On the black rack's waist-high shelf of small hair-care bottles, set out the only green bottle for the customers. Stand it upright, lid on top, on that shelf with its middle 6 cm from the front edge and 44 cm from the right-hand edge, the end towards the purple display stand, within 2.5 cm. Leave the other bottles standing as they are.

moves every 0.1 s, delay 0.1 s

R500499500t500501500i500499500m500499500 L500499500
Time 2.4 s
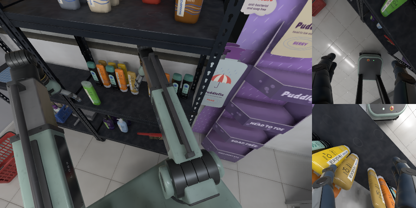C553 R486655408500600500413500450126t500425646i512574647m488574647e493597384 L391630347500600500587500550126t500575645i512426647m488426647e402577326

R494499496502500501500t500512500i500488500m500488500 L493499496
R485500489505501502500 L482499489
R471501482508502504500t500510499i500490499m500490499 L468499481
R457502477510503505500t500506501i500497501m500497501 L457499475
R446504477512503506500t500499500i500499500m500499500 L452500472
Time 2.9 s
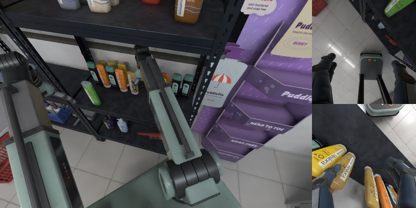C553 R478655403497600508412501452106t500438646i512561647m488561647e488598375 L382630342500600500587500550126t500575645i512426647m488426647e394577322

R440505478513503506500t500499500 L451500472
R436506481513503506500t500500499i500501499m500501499 L456500474
R434507483512503507500t500512501i500491501m500491501 L463499478
R434507484512503507500t500502500i500499500m500499500 L475499485
R434507485512503507500t500510501i500492501m500492501
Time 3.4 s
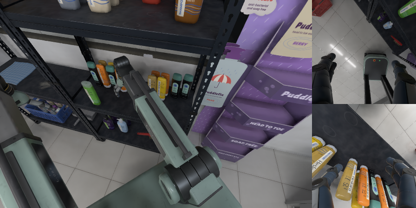C553 R453658396490596525410502456098t500442646i512558647m488558647e474601361 L365630332500600500587500550126t500575645i512426647m488426647e381577315

R434507485513503506500t500495499i500504499m500504499
R433508486513503506500
R433508486513503507500
R434508486513502507500
R438507487512502507500 L500499500
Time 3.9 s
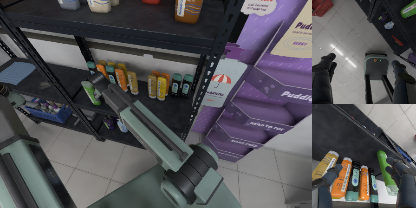C553 R420662390482587546408502461104t500439646i512560647m488560647e449609345 L363630331500600500587500550126t500575645i512426647m488426647e379577313

R445507488512502506500
R456505490511502506500
R468504492510502505500
R481502495507501504500
R491500498
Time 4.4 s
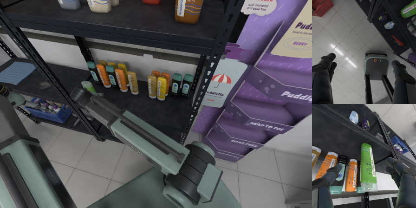C552 R403664386478578559407501464104t500439646i512560647m488560647e437615337 L363630331500600500587500550126t500575645i512426647m488426647e379577313

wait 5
L501499500
R501499500
L501498500
hold
hold
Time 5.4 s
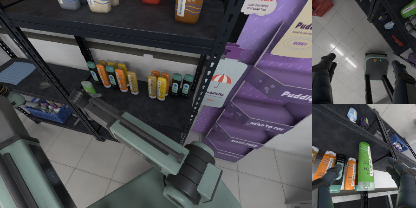C552 R401664386477577560407500464104t500439646i512560647m488560647e436616335 L363630331500600500587500550126t500575645i512426647m488426647e379577313

hold
R496499506500506500500t500507500i500495500m500495500
R490500511500512500500
R483501518500518500500i500495500m500495500
R479502523500521500500t500502500i500496500m500496500
R478502528500523500500
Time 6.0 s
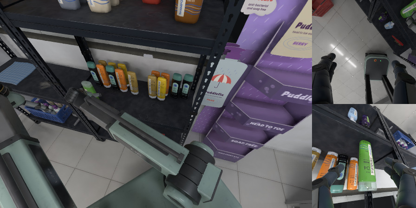C552 R398664389484577562403500475094t500445646i512556647m488556647e429617338 L363630331500600500587500550126t500575645i512426647m488426647e379577313

R479502531500523500500
R486502530500523500500t500503500i500495500m500495500
R494502527501522500500t500501500i500499500m500499500
R499501522501520500500t500504500i500495500m500495500
R501501516500516500500t500499500i500502500m500502500
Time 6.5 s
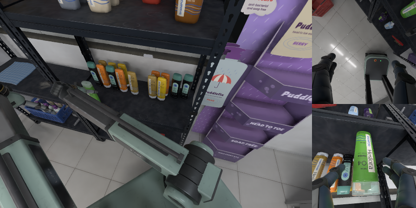C553 R392666403508577564401500513088t500447646i512551647m488551647e407618351 L363630331500600500587500550126t500575645i512426647m488426647e379577313

R502500509500510500500
hold
R501499501
hold
hold
hold
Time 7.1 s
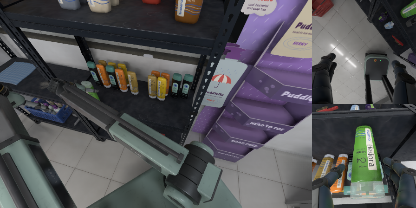C553 R392666406516577562403500525090t500446646i512553647m488553647e404618354 L363630331500600500587500550126t500575645i512426647m488426647e379577313

R499499500505500499500
R499499501510500497500
R498499501513500497500
R498499501513500497500
R499499500509500498500
hold
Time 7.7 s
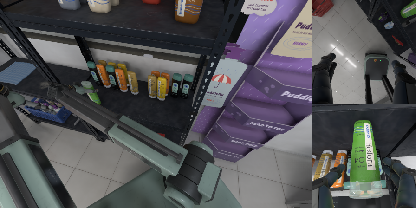C553 R392666407518566573403500525090t500446646i512553647m488553647e402624349 L363630331500600500587500550126t500575645i512426647m488426647e379577313

hold
hold
Rt500507500i500494500m500494500
Rt500513500i500488500m500488500
Ri500488500m500488500
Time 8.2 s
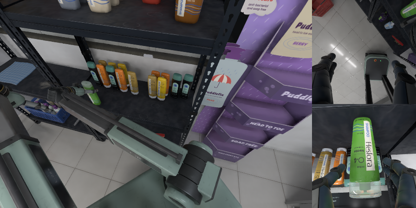C553 R391666407519564574403500525080t500452646i512548647m488548647e401625349 L363630331500600500587500550126t500575645i512426647m488426647e379577313

Ri500488500m500488500
Ri500495500m500495500
Rt500503500i500495500m500495500
Rt500504500i500499500m500495500
Rt500504500i500501500
Rt500502500i500498500m500498500
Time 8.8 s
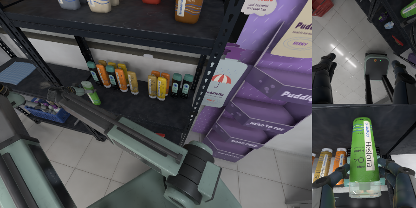C553 R391666407519564574403500525061t500460646i512539646m488538647e401625349 L363630331500600500587500550126t500575645i512426647m488426647e379577313

Rt500506499i500494499m500496499
Rt500509498i500492499m500493499
R501495500
R501491500t500509498i500492499m500492499
R501487500t500509499
R501485500 L501499500
R500488500m500492499
hold
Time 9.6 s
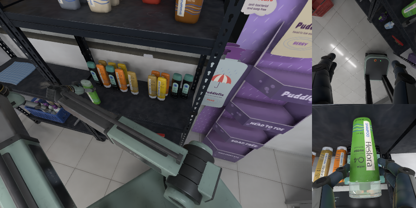C553 R392663407519564574403500525060t500461645i512538646m488538646e402622349 L363630331500600500587500550126t500575645i512426647m488426647e379577313

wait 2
R501498499
hold
R501498499
hold
R501498499
hold
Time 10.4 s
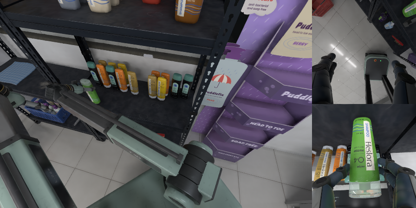C553 R392661407519564574403500525060t500461645i512538646m488537646e402621348 L363630331500600500587500550126t500575645i512426647m488426647e379577313

hold
R510498497
R520498495500499500500
R534498492
R544498490500498500500
R553498488
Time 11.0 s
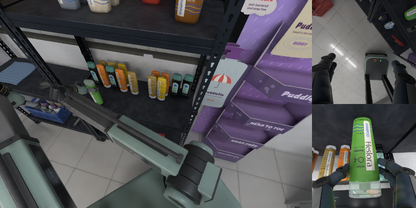C553 R399661405518564574403500524060t500461645i512538646m488537646e408621347 L363630331500600500587500550126t500575645i512426647m488426647e379577313

R559499487500498500500
R562499486
R563499486500498500500
R563499486
R563499486500499499500
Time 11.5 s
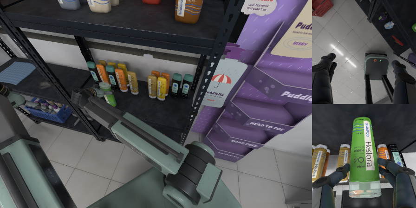C553 R425662399515564575402500520060t500461645i512538646m488537646e433620339 L363630331500600500587500550126t500575645i512426647m488426647e379577313

R560499487500499499500
R555499488500498500500
R545503490
R535507492500499500500 L500499500
R521510495
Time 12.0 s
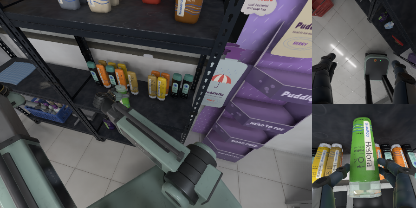C553 R449663394513564575402500518060t500461645i512538646m488537646e458621332 L363630331500600500587500550126t500575645i512426647m488426647e379577313

R511509497
R504505499
hold
hold
R500499499
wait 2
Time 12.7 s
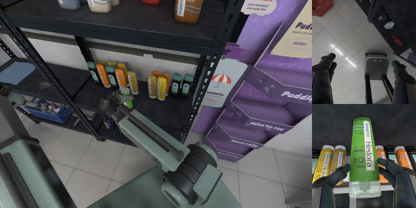C553 R453666393513564575402500518060t500461645i512538646m488537646e463623330 L363630331500600500587500550126t500575645i512426647m488426647e379577313

hold
R500499500
R499500500
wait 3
R500501501t500505500i500496500m500496500
Rt500501500i500500501m500500501
R500501500t500498500i500502500m500502500
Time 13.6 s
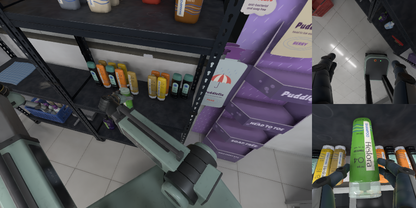C552 R452666393514564575402500518060t500460645i512538646m488537647e462624331 L363630331500600500587500550126t500575645i512426647m488426647e379577314

R500500498t500496500i500504500m500504500
R499499493t500490500i500511500m500511500
R498497486t500480500i500519500m500519500
R496496476t500484500i500516500
R493496467t500491499
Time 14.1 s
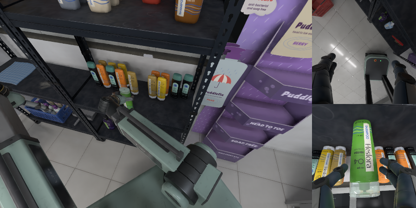C553 R452666391514564575402500518081t500450646i512548647m488547647e462624329 L363630331500600500587500550126t500575645i512426647m488426647e379577313

R482496462
R471495464
R460495475
R454496487
R456497496t500500501
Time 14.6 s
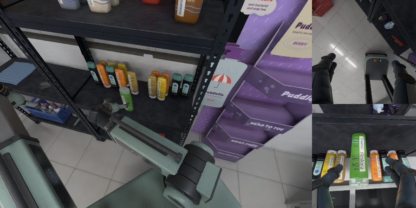C552 R443664377514564576402500518099t500441645i512558647m488558647e456622317 L363630331500600500587500550126t500575645i512426647m488426647e379577314

R464498499
R478498500
hold
hold
hold
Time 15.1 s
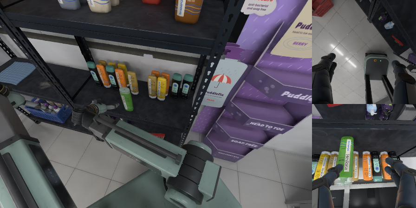C552 R429664376514564575402500518099t500441646i512558647m488558647e443622318 L363630331500600500587500550126t500575645i512426647m488426647e379577314

hold
hold
hold
hold
hold
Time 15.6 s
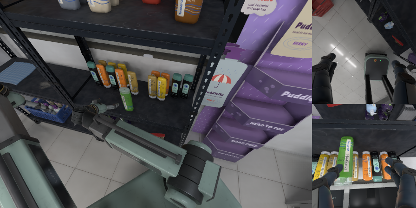C552 R429664376514564575402500518099t500441646i512558647m488558647e443622318 L363630331500600500587500550126t500575645i512426647m488426647e379577313

hold
hold
hold
hold
hold
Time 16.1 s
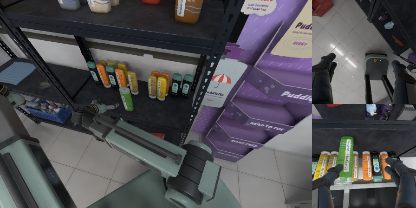C552 R429664376514564575402500518099t500441646i512558647m488558647e443622318 L363630331500600500587500550126t500575645i512426647m488426647e379577313

done
